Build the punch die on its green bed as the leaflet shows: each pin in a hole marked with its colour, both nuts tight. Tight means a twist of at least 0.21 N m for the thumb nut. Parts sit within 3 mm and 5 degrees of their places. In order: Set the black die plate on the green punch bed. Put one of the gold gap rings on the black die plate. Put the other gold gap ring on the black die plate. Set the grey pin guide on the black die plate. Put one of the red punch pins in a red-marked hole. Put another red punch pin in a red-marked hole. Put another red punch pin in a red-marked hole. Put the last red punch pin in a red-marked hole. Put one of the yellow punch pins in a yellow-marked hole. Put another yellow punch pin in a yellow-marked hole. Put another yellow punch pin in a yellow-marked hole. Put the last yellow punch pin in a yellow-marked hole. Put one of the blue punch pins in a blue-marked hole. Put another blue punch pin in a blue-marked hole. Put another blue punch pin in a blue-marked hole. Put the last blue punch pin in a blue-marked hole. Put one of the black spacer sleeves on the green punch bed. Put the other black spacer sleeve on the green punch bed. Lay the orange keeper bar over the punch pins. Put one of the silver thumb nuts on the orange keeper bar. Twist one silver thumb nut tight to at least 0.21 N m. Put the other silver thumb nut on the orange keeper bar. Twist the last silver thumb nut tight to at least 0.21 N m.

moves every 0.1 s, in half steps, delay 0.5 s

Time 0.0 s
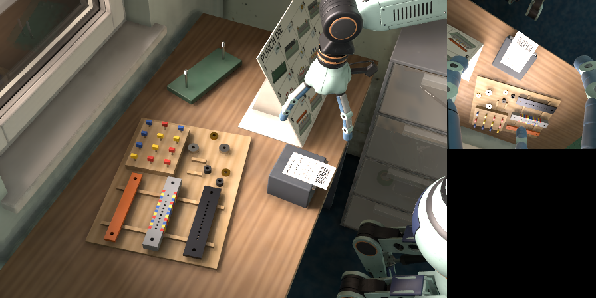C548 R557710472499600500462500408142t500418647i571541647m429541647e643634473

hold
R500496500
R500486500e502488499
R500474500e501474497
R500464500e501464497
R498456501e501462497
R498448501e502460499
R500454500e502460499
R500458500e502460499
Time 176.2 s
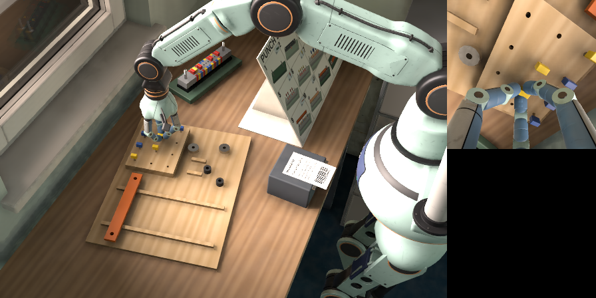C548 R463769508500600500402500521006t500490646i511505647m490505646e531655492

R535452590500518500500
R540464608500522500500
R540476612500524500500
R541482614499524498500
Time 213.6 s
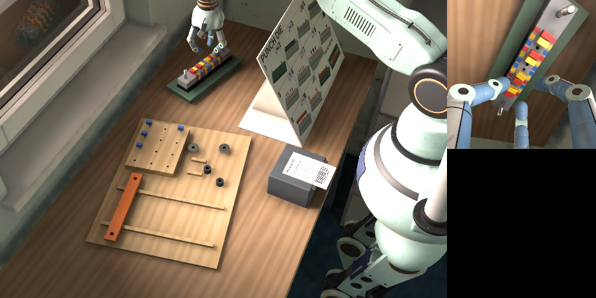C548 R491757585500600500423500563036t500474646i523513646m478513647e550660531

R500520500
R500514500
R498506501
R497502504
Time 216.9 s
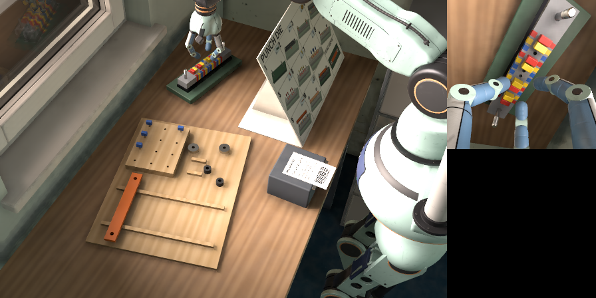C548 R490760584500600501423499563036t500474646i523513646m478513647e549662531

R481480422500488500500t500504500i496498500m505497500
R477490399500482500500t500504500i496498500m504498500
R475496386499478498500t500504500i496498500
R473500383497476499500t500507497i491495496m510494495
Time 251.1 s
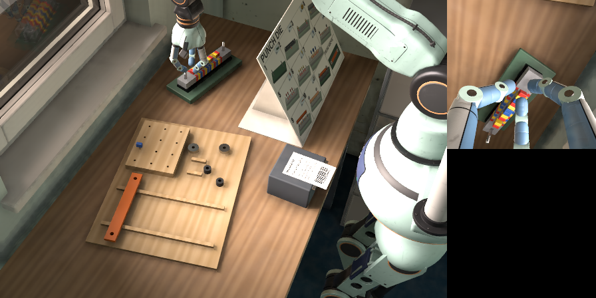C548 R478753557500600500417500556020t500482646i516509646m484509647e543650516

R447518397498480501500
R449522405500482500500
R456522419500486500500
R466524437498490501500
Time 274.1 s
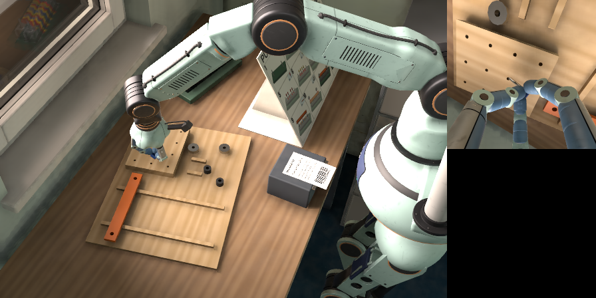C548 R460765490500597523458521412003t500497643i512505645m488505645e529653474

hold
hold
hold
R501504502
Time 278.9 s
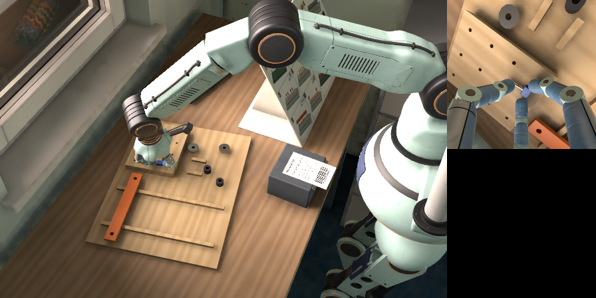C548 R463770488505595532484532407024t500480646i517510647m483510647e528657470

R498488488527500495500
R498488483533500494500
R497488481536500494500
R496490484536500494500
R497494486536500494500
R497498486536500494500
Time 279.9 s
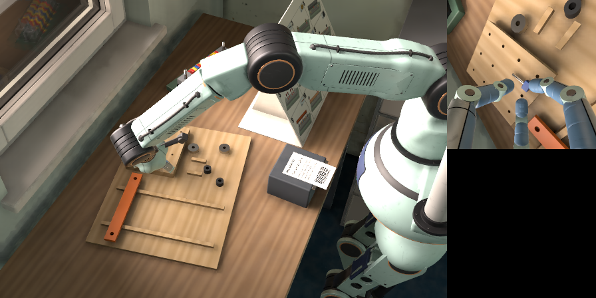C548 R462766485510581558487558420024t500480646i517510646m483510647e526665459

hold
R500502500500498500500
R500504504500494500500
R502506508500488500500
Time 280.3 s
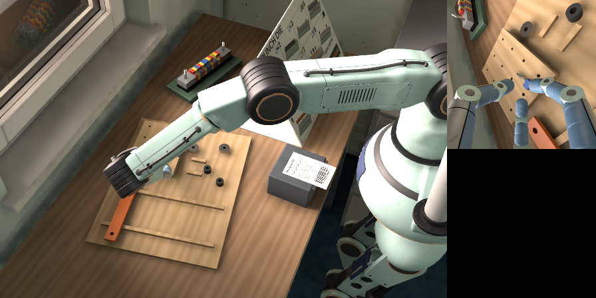C548 R462765482513566574489575434024t500480646i517510646m483510647e526678452

R505508509500486500500
R505506509500486500500
R505506509500490500500
R502506508500494500500
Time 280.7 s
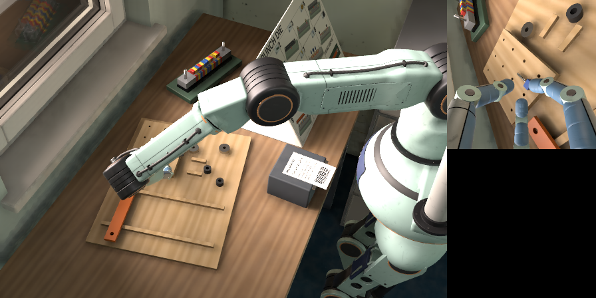C548 R462765482512566574489575435024t500480646i517510646m483510647e526678452

R504508507
R505508509
R502508508
R502508508
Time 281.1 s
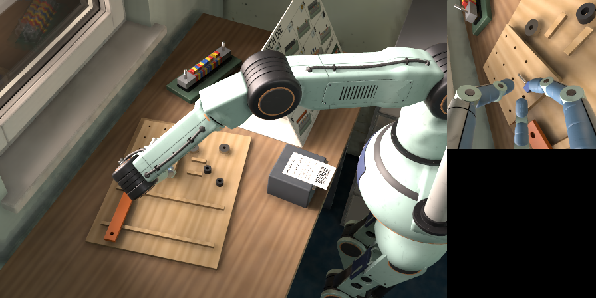C548 R462767484506566575495575434024t500480646i517510646m483510647e526673453

R501508506
R502508504
R501506502
R500504500
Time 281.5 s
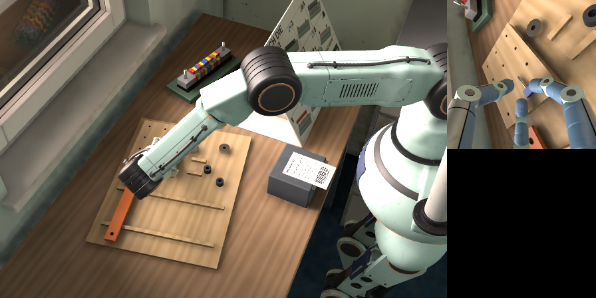C548 R463768486503566575497575434024t500480646i517510646m483510647e526672454

R500506500
R500500500
hold
hold
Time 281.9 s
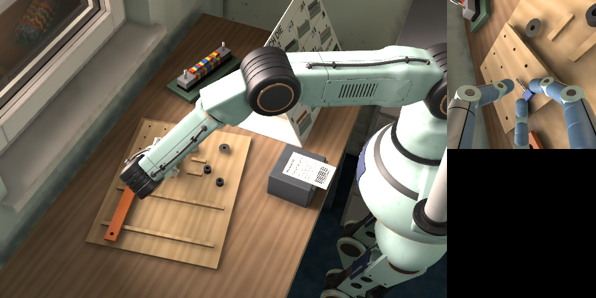C548 R464770487503566575497575434024t500480646i517510646m483510647e526673454

hold
hold
hold
Rt500501500m501501500
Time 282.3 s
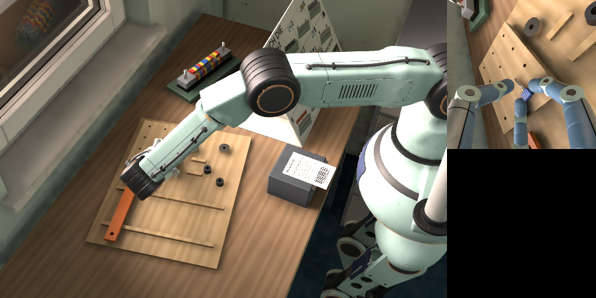C548 R464771487503566575497575434023t500480646i517509646m483509646e526673454

Rt500505500i496498500m504498500
hold
Rt500505500m504498500
R500498500t500505500i500501500m501500500
Rt500505500
Rt500505500
Rt500505500
Rt500505500
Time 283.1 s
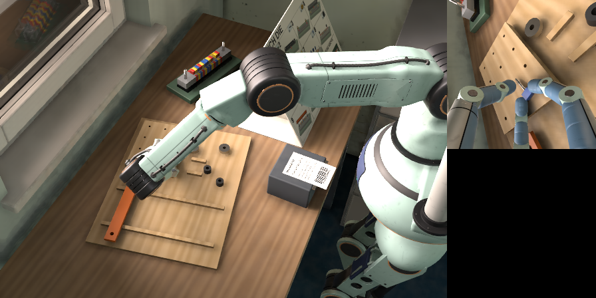C548 R464771487503566575497575434018t500484646i515509646m485509647e526673454

Rt500505500
Rt500501499i496498499m505497498
Rt500503497i492495496m509495496
Rt500503497i491495496m509495495
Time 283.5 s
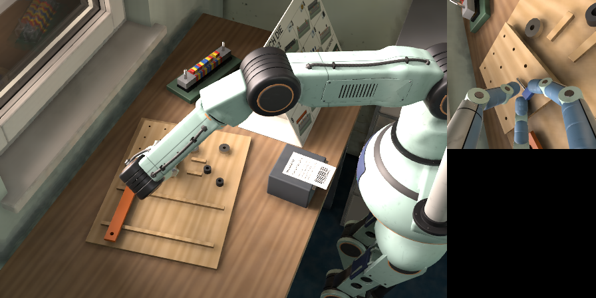C548 R464770487503566575497575434014t500490646i516509647m485508647e526673454

Rt500504498i491495496m509496496
Rm509497496
hold
hold
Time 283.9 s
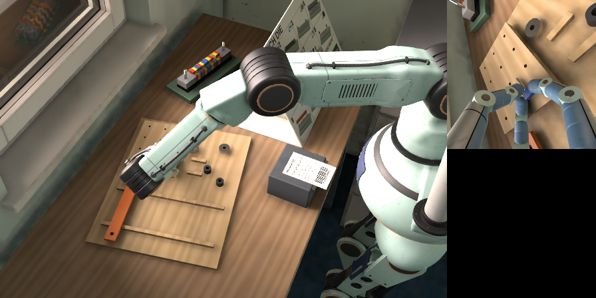C548 R464770487503566575497575434010t500495646i516509647m486508647e526673454

hold
hold
hold
hold
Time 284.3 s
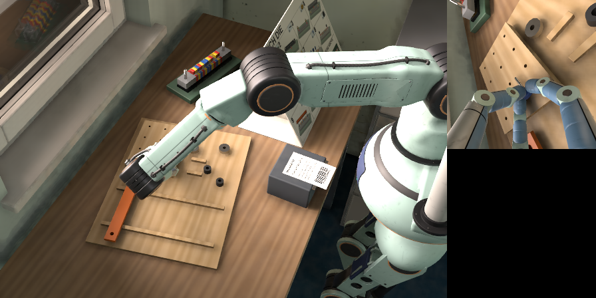C548 R464770487503566575497575434005t500498644i515506646m487505646e526673454

hold
R500496500
R500492500
R500488500
R500488500
R500484500
R500478500
R500476500
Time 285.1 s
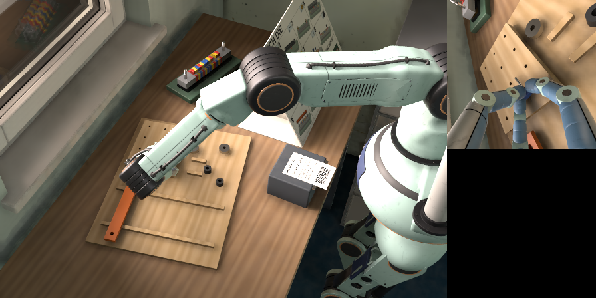C548 R464770487503566575497575434005t500498644i515506646m487504646e526673454

R500478500
R500486500
hold
Ri491498496
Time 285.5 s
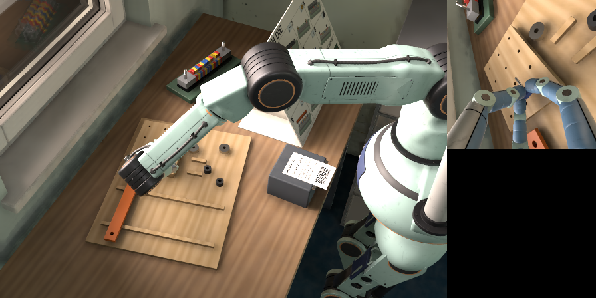C548 R464767487503566575497575434005t500498644i515506646m487504646e526670454

hold
hold
R501494502491502500500
R503488505479502502500
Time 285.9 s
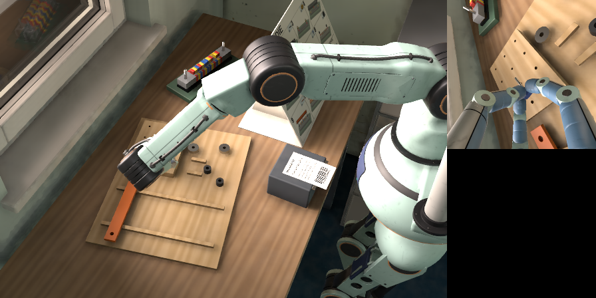C548 R464763487503566575497575434005t500498644i515506646m487504646e527666454

R506488511471502504500
R508490514466502505500
R509492516462502505500
R508492514460502506500
R508494514460502506500
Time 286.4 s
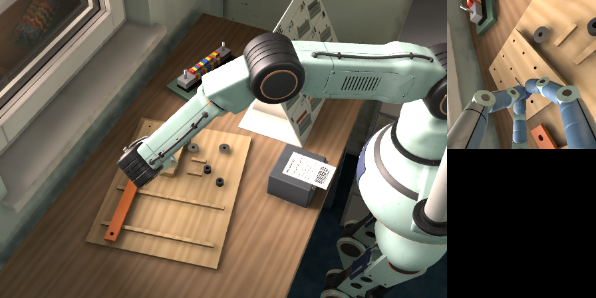C548 R464762487504569572497572431005t500498644i515506646m487504646e527665455

R508496514461502503500
R508498514461502503500m509499497
R508498514461502503500
R508498514461502503500
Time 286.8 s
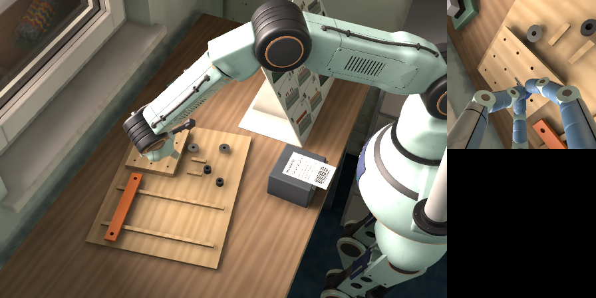C548 R465761489501585552494552415005t500498644i515506646m487504646e530653463

R508500514461502503500m509498496
R506502515461504503500
R506502515461504503500
R509502516461502503500
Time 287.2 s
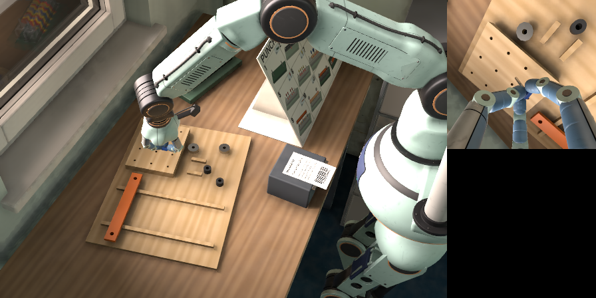C548 R467760492499597526491526404005t500498644i515506646m487504646e533644473

R509504516461502503500
R508506514461502503500
R508506514461502503500
R507508512462502502500
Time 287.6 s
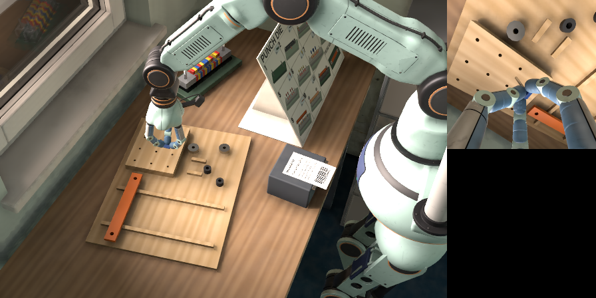C548 R468760494497600498489498401005t500498644i515506646m487504646e535642484

R507512512464502501500
R505512509471502502500
R503510505479502502500
hold
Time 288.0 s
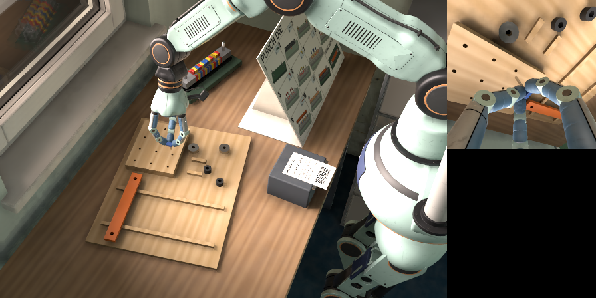C548 R470761496495595471488470405005t500498644i515506646m487504646e536645495

R500502500496500500500
R500500500
hold
hold
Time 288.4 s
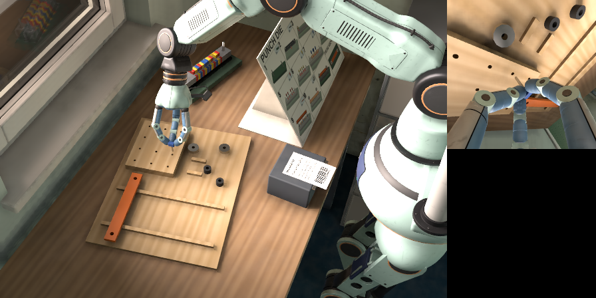C548 R471763498493586450487449415005t500498644i515506646m487504646e536652504

R500504504495500503500
R499508507489500506500
R499508507
R499502503496500502500
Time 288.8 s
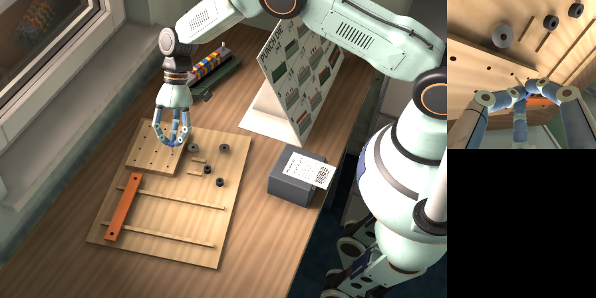C548 R471764498493584446487446417005t500498644i515506646m487504646e536655506

R502500499
hold
hold
R500504500
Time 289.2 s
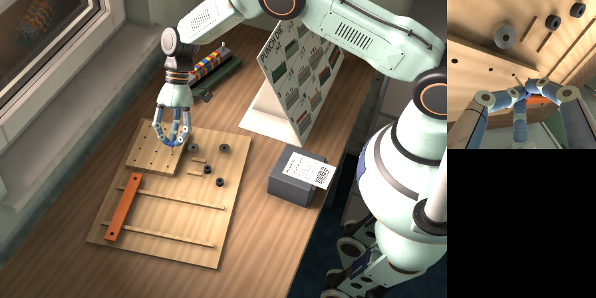C548 R471765499491581443488442419005t500498644i515506646m487504646e536656508

R500508500501500497500
R500508500
R500508500
R500508500
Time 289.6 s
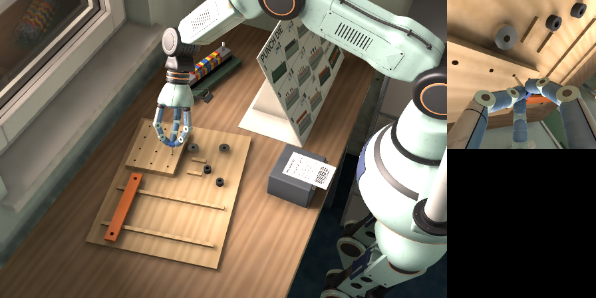C548 R471765499491581442489441420005t500498644i515506646m487504646e536657508

R500508500
R500498500
hold
Ri492498497
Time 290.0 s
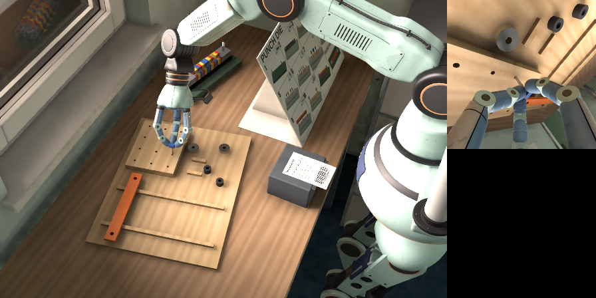C548 R471766499492581442488442420005t500498644i515506646m487504646e536658508

hold
hold
hold
hold
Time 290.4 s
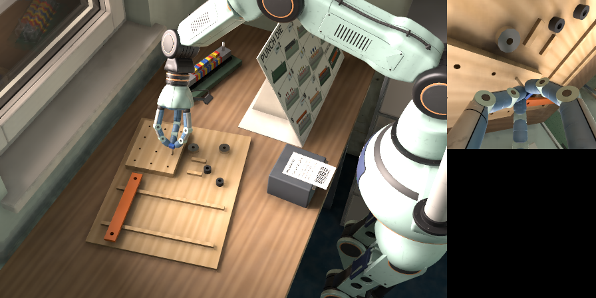C548 R471766499492581442488442420002t500498644i513505645m489504645e536659508

R501492497
R501486497
R500490500
hold
hold
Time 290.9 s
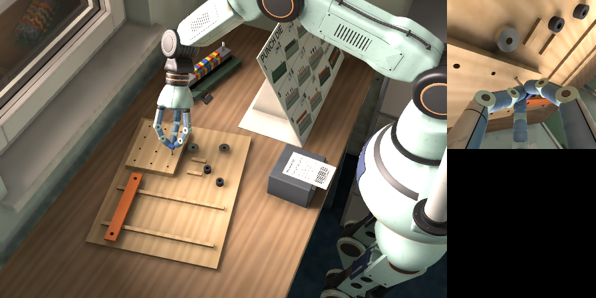C548 R471766499492581442488442420003t500498644i513505645m489504645e536659508

hold
hold
hold
hold
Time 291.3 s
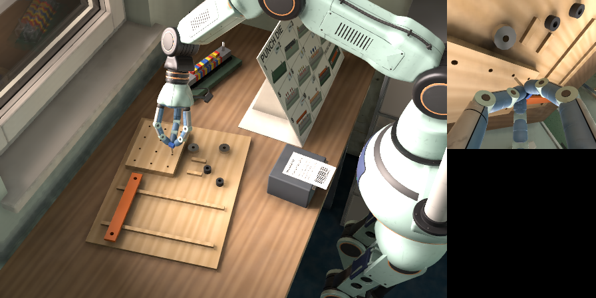C548 R471764499492581442488442420003t500498644i513505646m489504645e536657508

hold
hold
R499502498498498501500
R498504496497498499500
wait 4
R500504500
R500506500
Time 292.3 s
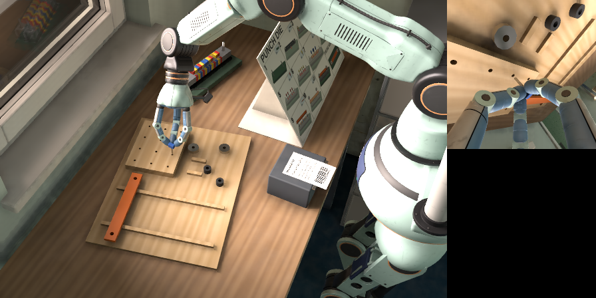C548 R471765499492581441489441420003t500498644i513505646m489504645e536658508

R500508500
R500508500
R500508500
R498506501
R500506500
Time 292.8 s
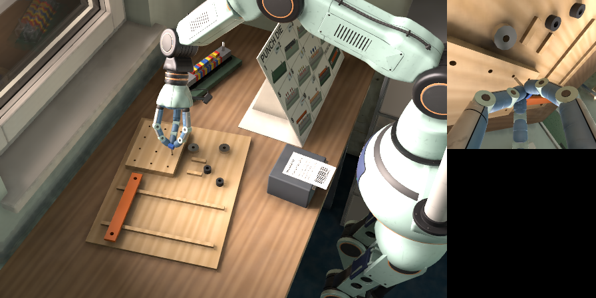C548 R471765499492581441489441420003t500498644i513505646m489504645e535659508

R500508500
R500508500
R500508500
R500506500
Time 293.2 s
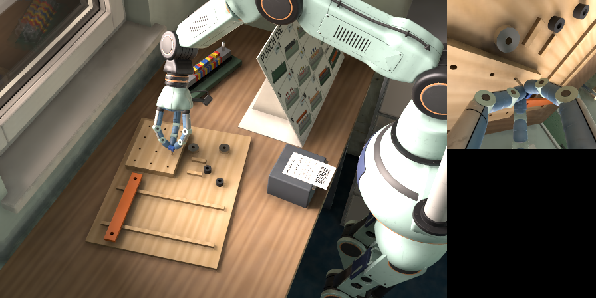C548 R471767499492581441489441420003t500498644i513505646m489504645e535660508

hold
hold
hold
hold
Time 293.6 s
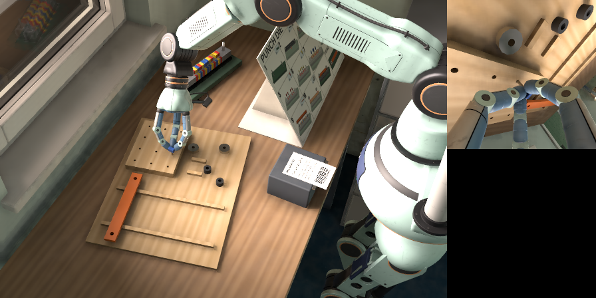C548 R470769499492581441489441420003t500498644i513505646m489504645e535661508

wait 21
Rt500499500i494499497m506499497
Rt500492501i498501499m501502499
Rt500485503i502503501m496505501
Rt500484502i503504501m495505501
Ri504504501m495505501
Ri503502501m497502501
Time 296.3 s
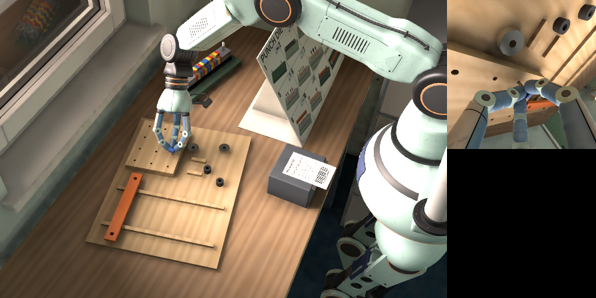C548 R470769499492581441489441420003t500498644i513505646m489504645e535662509

Ri501501500
hold
Rt500500501
hold
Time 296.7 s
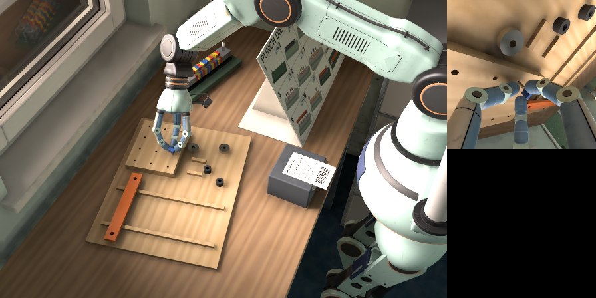C548 R470769499492581441489441420015t500485646i514508646m486508646e535662509

R501492502
R501480506
R502468512
R501460515
R501454515
R502454517
R502464512
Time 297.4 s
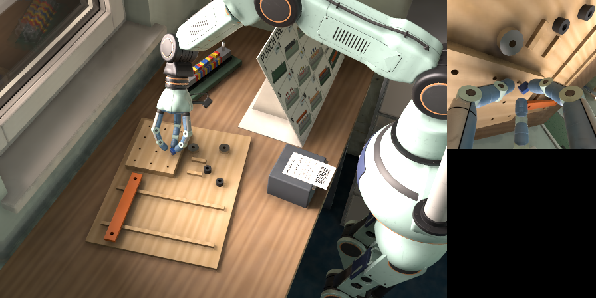C548 R471769499492581441489441420023t500481647i516510646m483510647e535661509

hold
hold
hold
hold
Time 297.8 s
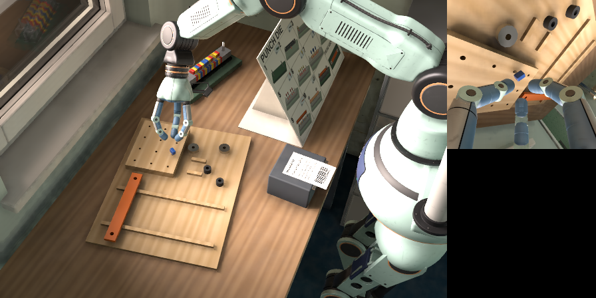C548 R471761502492581441488441420023t500481647i516510646m483510647e537656509

R499498494512490505500t500502499i499499500m502499499
R497496486525476512500t500501500m501499500
R498502479534464516500
R496512475543452517500
